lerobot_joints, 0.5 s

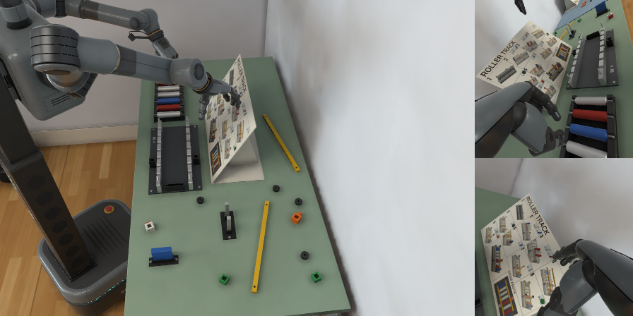R joints 37 145 -59 143 96 -17 28, 408 -428 1091, 0 0 -100, 100 0 0, 96, tips 17 -13 122, 29 106 123, 6 107 125, -18 107 121. L joints 53 51 -62 106 87 -53 -29, 530 30 932, 1 -1 -100, -10 100 -1, 6, tips 18 -30 122, 25 -59 123, 6 -44 74, -13 -40 65. Torso joints 713. Base. Camera -238 -1216 1932, 47 50 -72, 74 -68 1
{"right_j1.pos": 36.7, "right_j2.pos": 145.4, "right_j3.pos": -59.0, "right_j4.pos": 143.3, "right_j5.pos": 96.4, "right_j6.pos": -17.2, "right_j7.pos": 28.5, "right_grip.pos": 100, "right_thumb_x.pos": 16.8, "right_thumb_y.pos": -12.7, "right_thumb_z.pos": 121.9, "right_index_x.pos": 29.1, "right_index_y.pos": 106.0, "right_index_z.pos": 123.5, "right_middle_x.pos": 5.6, "right_middle_y.pos": 107.0, "right_middle_z.pos": 124.6, "right_ring_x.pos": -18.0, "right_ring_y.pos": 106.8, "right_ring_z.pos": 121.1, "left_j1.pos": 53.0, "left_j2.pos": 50.9, "left_j3.pos": -61.7, "left_j4.pos": 105.5, "left_j5.pos": 86.9, "left_j6.pos": -53.2, "left_j7.pos": -28.7, "left_grip.pos": 6, "left_thumb_x.pos": 17.5, "left_thumb_y.pos": -29.5, "left_thumb_z.pos": 122.0, "left_index_x.pos": 24.7, "left_index_y.pos": -59.4, "left_index_z.pos": 122.9, "left_middle_x.pos": 5.6, "left_middle_y.pos": -43.9, "left_middle_z.pos": 74.0, "left_ring_x.pos": -13.1, "left_ring_y.pos": -40.2, "left_ring_z.pos": 65.4, "t1.pos": 712.5, "forward.pos": 0.0, "left.pos": 0.0, "turn_left.pos": 0.0}

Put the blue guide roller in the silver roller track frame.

{"right_j1.pos": 36.3, "right_j2.pos": 145.4, "right_j3.pos": -59.1, "right_j4.pos": 143.4, "right_j5.pos": 95.6, "right_j6.pos": -16.7, "right_j7.pos": 29.2, "right_grip.pos": 100, "right_thumb_x.pos": 16.8, "right_thumb_y.pos": -12.7, "right_thumb_z.pos": 121.9, "right_index_x.pos": 29.1, "right_index_y.pos": 105.9, "right_index_z.pos": 123.5, "right_middle_x.pos": 5.6, "right_middle_y.pos": 107.0, "right_middle_z.pos": 124.6, "right_ring_x.pos": -18.0, "right_ring_y.pos": 106.8, "right_ring_z.pos": 121.1, "left_j1.pos": 53.0, "left_j2.pos": 39.3, "left_j3.pos": -65.3, "left_j4.pos": 88.9, "left_j5.pos": 97.6, "left_j6.pos": -61.0, "left_j7.pos": -62.2, "left_grip.pos": 14, "left_thumb_x.pos": 17.1, "left_thumb_y.pos": -25.7, "left_thumb_z.pos": 123.3, "left_index_x.pos": 25.1, "left_index_y.pos": -67.4, "left_index_z.pos": 124.4, "left_middle_x.pos": 5.6, "left_middle_y.pos": -43.8, "left_middle_z.pos": 75.0, "left_ring_x.pos": -13.1, "left_ring_y.pos": -40.2, "left_ring_z.pos": 67.1, "t1.pos": 714.3, "forward.pos": 0.0, "left.pos": 0.0, "turn_left.pos": 0.0}
